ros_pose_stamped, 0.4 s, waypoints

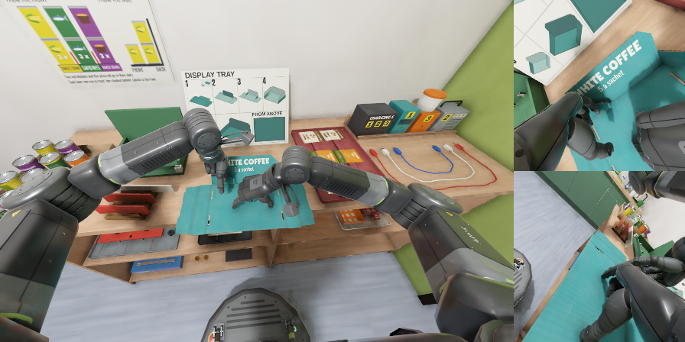R 392 -18 13, 11 0 -99, 6 100 1, 72, tips 15 -13 122, 15 104 124, 6 44 74, -10 40 66, -21 39 60. L 458 71 53, -40 1 -91, -91 2 41, 39, tips 15 -9 125, 16 -84 125, 6 -43 74, -10 -40 66, -21 -39 60. Base. Head -5 44. Camera 107 -7 496, 67 -6 -74, -9 -100 1
right_pose: {position: {x: 0.3919, y: -0.0180, z: 0.0132}, orientation: {x: 0.032, y: 0.998, z: 0.002, w: 0.056}}
right_gripper: {position: 0.0722}
right_thumb: {thumb_x: 0.0150, thumb_y: -0.0134, thumb_z: 0.1216}
right_index: {index_x: 0.0152, index_y: 0.1037, index_z: 0.1240}
right_middle: {middle_x: 0.0063, middle_y: 0.0438, middle_z: 0.0742}
right_ring: {ring_x: -0.0100, ring_y: 0.0404, ring_z: 0.0662}
right_little: {little_x: -0.0208, little_y: 0.0393, little_z: 0.0598}
left_pose: {position: {x: 0.4582, y: 0.0710, z: 0.0529}, orientation: {x: 0.685, y: -0.698, z: -0.149, w: 0.143}}
left_gripper: {position: 0.0395}
left_thumb: {thumb_x: 0.0151, thumb_y: -0.0091, thumb_z: 0.1245}
left_index: {index_x: 0.0155, index_y: -0.0840, index_z: 0.1253}
left_middle: {middle_x: 0.0065, middle_y: -0.0432, middle_z: 0.0744}
left_ring: {ring_x: -0.0099, ring_y: -0.0404, ring_z: 0.0662}
left_little: {little_x: -0.0214, little_y: -0.0391, little_z: 0.0595}
base: {forward: 0.0000, left: 0.0000, turn_left: 0.000}
head: {pan: -0.086, tilt: 0.767}

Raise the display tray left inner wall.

right_pose: {position: {x: 0.3911, y: -0.0199, z: 0.0041}, orientation: {x: 0.032, y: 0.998, z: -0.001, w: 0.052}}
right_gripper: {position: 0.0576}
right_thumb: {thumb_x: 0.0148, thumb_y: -0.0080, thumb_z: 0.1229}
right_index: {index_x: 0.0163, index_y: 0.0910, index_z: 0.1269}
right_middle: {middle_x: 0.0065, middle_y: 0.0438, middle_z: 0.0733}
right_ring: {ring_x: -0.0101, ring_y: 0.0404, ring_z: 0.0655}
right_little: {little_x: -0.0207, little_y: 0.0387, little_z: 0.0598}
left_pose: {position: {x: 0.4570, y: 0.0843, z: 0.0737}, orientation: {x: 0.684, y: -0.698, z: -0.152, w: 0.146}}
left_gripper: {position: 0.0391}
left_thumb: {thumb_x: 0.0149, thumb_y: -0.0096, thumb_z: 0.1245}
left_index: {index_x: 0.0146, index_y: -0.0851, index_z: 0.1248}
left_middle: {middle_x: 0.0065, middle_y: -0.0432, middle_z: 0.0742}
left_ring: {ring_x: -0.0099, ring_y: -0.0410, ring_z: 0.0652}
left_little: {little_x: -0.0211, little_y: -0.0391, little_z: 0.0586}
base: {forward: 0.0000, left: 0.0001, turn_left: 0.000}
